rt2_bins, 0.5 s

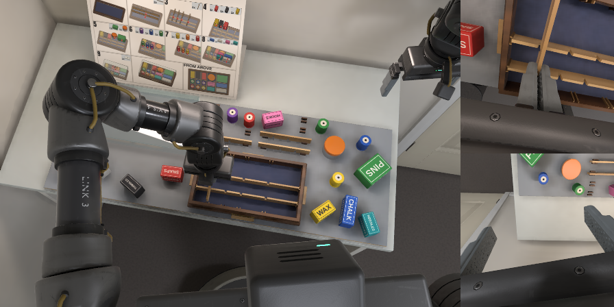R 514 -346 332, 0 0 -100, 0 100 0, 110. L 435 93 78, 0 0 -100, -25 -97 0, 3. Base. Camera 103 57 1113, 35 -2 -93, -8 -100 -1

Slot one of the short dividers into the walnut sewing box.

0 128 128 128 128 128 128 0 128 128 126 128 128 128 254 128 128 128
